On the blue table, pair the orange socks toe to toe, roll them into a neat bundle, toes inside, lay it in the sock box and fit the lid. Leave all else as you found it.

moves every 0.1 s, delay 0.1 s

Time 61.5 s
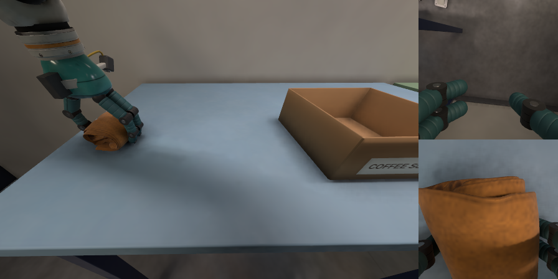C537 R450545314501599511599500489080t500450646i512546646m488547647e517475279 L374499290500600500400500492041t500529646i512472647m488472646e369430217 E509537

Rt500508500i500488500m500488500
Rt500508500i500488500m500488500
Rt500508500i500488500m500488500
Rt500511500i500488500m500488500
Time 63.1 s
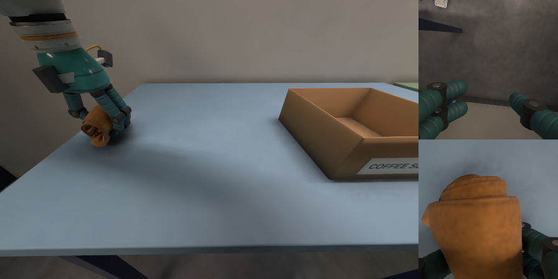C537 R450542314501599512599500489010t500484642i512511645m488511644e518473280 L374499290500600500400500492041t500529646i512472647m488472646e369430217 E509537

R512452500t500498502i500500501m500501501
R518453500t500499501
R525457500i500498500
R532463499i500497499m500499500
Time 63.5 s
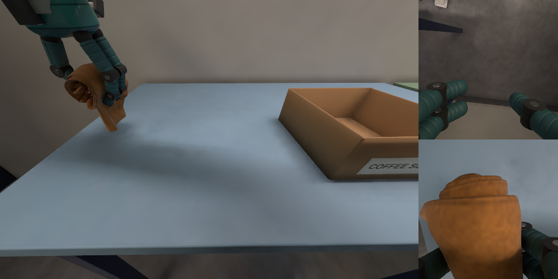C537 R455522314501599512599500489016t500480645i512513647m488513646e526462285 L374499290500600500400500492041t500529646i512472647m488472646e369430217 E509537

R532471499
R526480500t500501500i500498499m500499500e524494507
R516488500
hold
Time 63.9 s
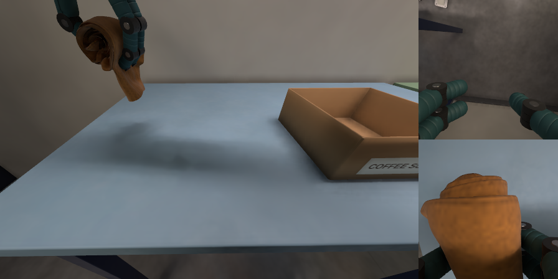C537 R468509313501599512599501489016t500480645i512512647m488514646e540456289 L374499290500600500400500492041t500529646i512472647m488472646e369430217 E509537

Rt500501500i500499500m500499500
hold
R500500500
Rt500501500
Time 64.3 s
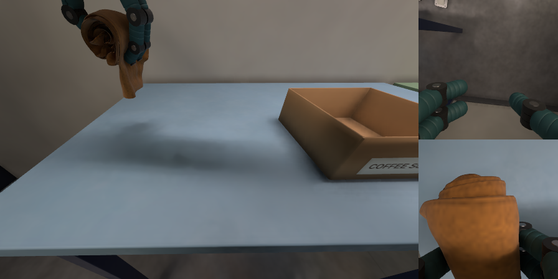C537 R470508313501599512599500489017t500479645i512513647m488514647e542456289 L374499290500600500400500492041t500529646i512472647m488472646e369430217 E509537

hold
hold
hold
hold
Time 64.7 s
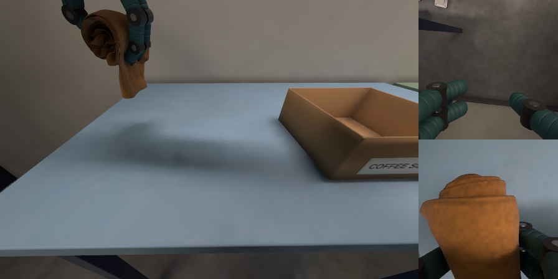C537 R470508313501599512599500489018t500479646i512513647m488514647e542456289 L374499290500600500400500492041t500529646i512472647m488472646e369430217 E509537

hold
hold
hold
hold
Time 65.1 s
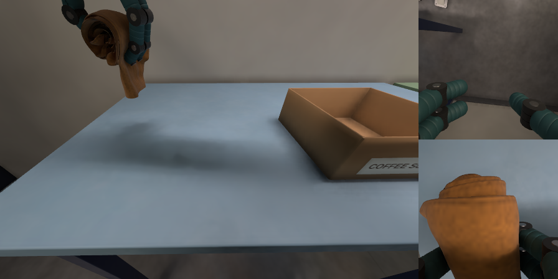C537 R470508313501599512599500489018t500479646i512513647m488514647e542456289 L374499290500600500400500492041t500529646i512472647m488472646e369430217 E509537

hold
hold
hold
hold
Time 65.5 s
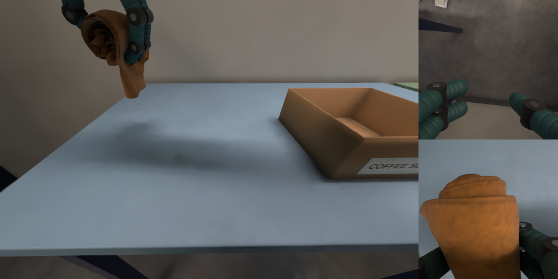C537 R470508313501599512599500489018t500479646i512513647m488514647e542456289 L374499290500600500400500492041t500529646i512472647m488472646e369430217 E509537

hold
hold
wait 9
E491498
E467493
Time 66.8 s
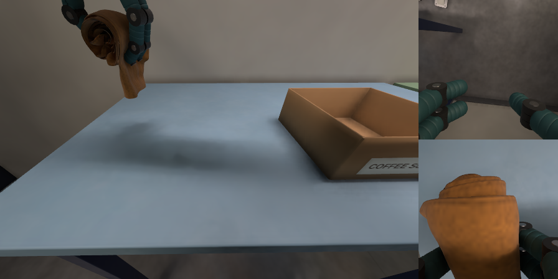C537 R470508313501599512599500489018t500479646i512513647m488514647e541456289 L374499290500600500400500492041t500529646i512472647m488472646e369430217 E509537

E434486
E401479
E376474
E365472
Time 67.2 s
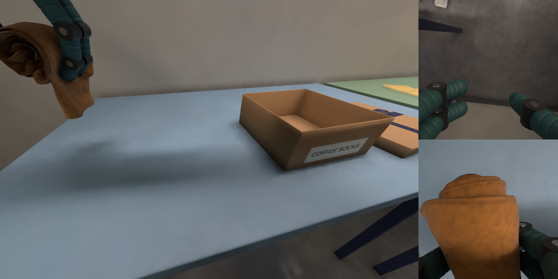C533 R447509300498599511598500518018t500479646i512513647m488514647e522457298 L362500250500600500407500463041t500529646i512472647m488472646e379432178 E492534

E369472
E387476
E419483
hold
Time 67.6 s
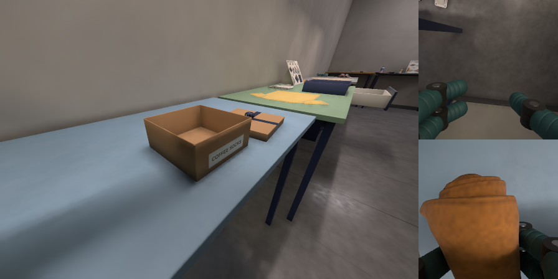C527 R418512261492599509575500566018t500479646i512513647m488514647e484460298 L371503174500600500440500420041t500529646i512472647m488472646e423434121 E460527

hold
hold
hold
hold
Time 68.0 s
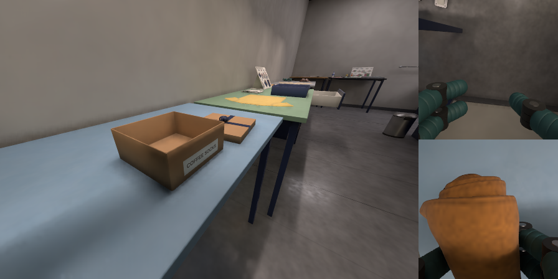C525 R415512251491599508567500574018t500479646i512513647m488514647e476460295 L378503160500600500449500414041t500529646i512472647m488472646e435435113 E454526

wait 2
R509498513
R520496528499499499500
R530495541499498499500
R536494548499497498500
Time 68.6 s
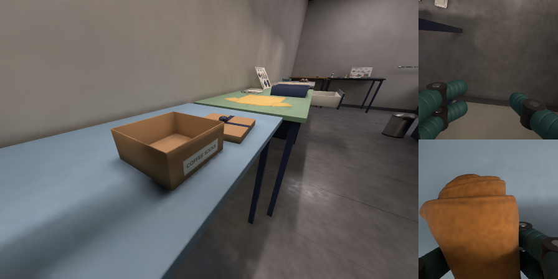C525 R420511259492599507566500575018t500479646i512513647m488514647e479460302 L378503160500600500449500414041t500529646i512472647m488472646e435435113 E454526

R538493551498497498500
R538493551498498497500
R539494552499498497500
R539494552499498497500
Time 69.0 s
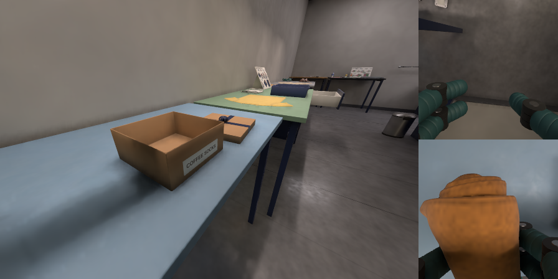C525 R437508281494600504563501577018t500479646i512513647m488514647e496460323 L378503160500600500449500414041t500529646i512472647m488472646e435435113 E454526

R539493552499498498500
R539494552499497498500
R540498552498497497500
R539504551498498497500
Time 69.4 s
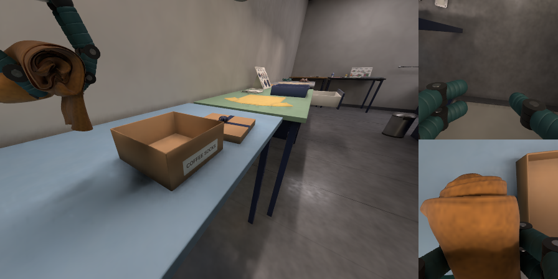C525 R454506304496600502560501580018t500479646i512513647m488514647e518460337 L378503160500600500449500414041t500529646i512472647m488472646e435435113 E454526

R537514549499498498500
R534521544499498498500
R526520534499498498500
R518515522
